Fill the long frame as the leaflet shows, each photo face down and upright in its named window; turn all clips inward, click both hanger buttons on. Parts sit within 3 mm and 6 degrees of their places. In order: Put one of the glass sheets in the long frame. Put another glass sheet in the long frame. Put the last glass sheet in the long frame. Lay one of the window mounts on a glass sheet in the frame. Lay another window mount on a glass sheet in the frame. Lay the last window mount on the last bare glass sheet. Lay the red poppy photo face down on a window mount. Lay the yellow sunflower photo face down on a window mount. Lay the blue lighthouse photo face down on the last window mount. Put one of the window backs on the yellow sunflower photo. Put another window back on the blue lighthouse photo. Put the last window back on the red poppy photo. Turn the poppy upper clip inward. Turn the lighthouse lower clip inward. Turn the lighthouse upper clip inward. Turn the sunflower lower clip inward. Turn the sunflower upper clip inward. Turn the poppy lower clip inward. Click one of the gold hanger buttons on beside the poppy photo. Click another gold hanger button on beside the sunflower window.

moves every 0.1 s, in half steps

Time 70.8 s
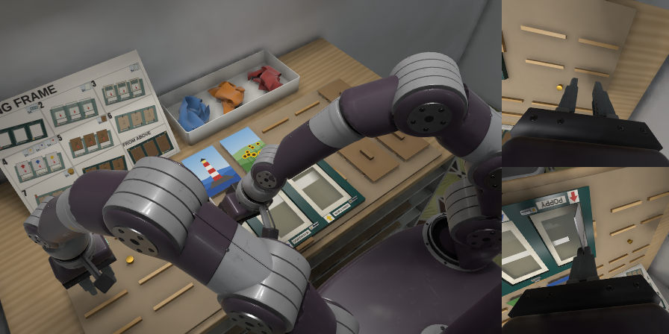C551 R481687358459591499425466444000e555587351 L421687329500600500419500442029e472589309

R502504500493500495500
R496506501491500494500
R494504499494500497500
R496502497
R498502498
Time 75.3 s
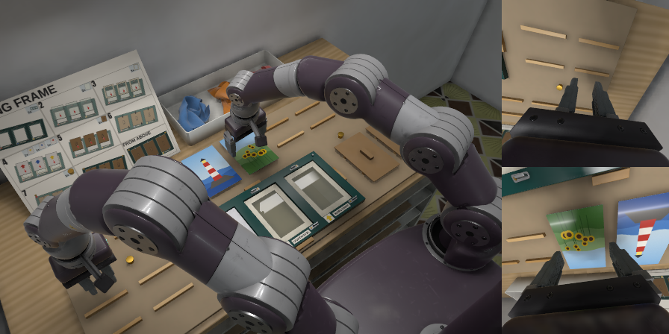C551 R491698432498598520419510442086e542611384 L420688329500600500419500442029e472589309

hold
hold
hold
R502518498
R502536498
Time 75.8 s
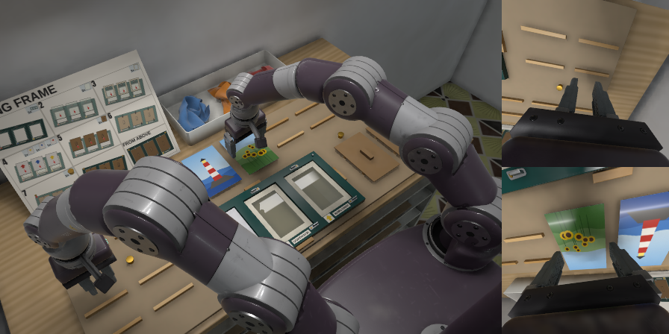C551 R491700432498598520419510442086e542612384 L421687329500600500419500442029e472589309

R502538500
R506530501
R515516507
R524506512498500502500
R526502515495500507500
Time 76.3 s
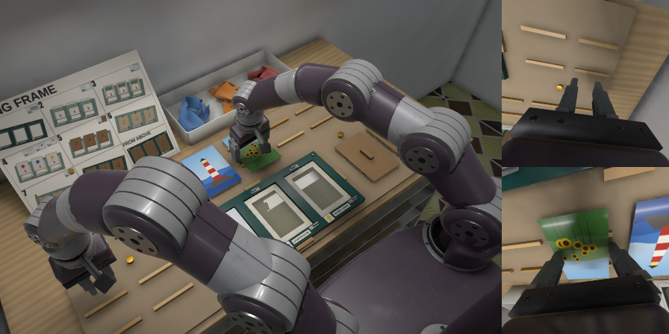C551 R493707434498598519419510442086e542615386 L421687329500600500419500442029e472589309

R522502514494500511500
R518500513494500511500
R519500509495500507500
R515496509495500505500
R511492504497500504500
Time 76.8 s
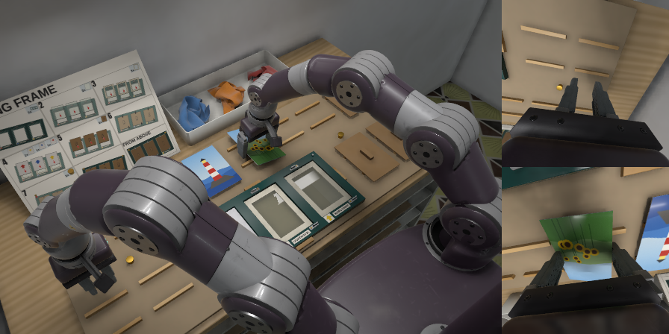C551 R497707437489598514419499442087e547613390 L420688329500600500419500442029e472589309

R511478504
R517464509500500498500
R524450514
R529442517
R531444520
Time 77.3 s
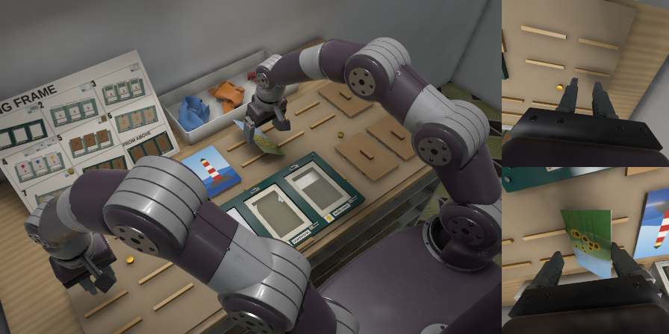C551 R503695441489598514419500442086e551606390 L421687329500600500419500442029e472589309

R527454517
R516474511
R508490503
hold
R502500498500500500460
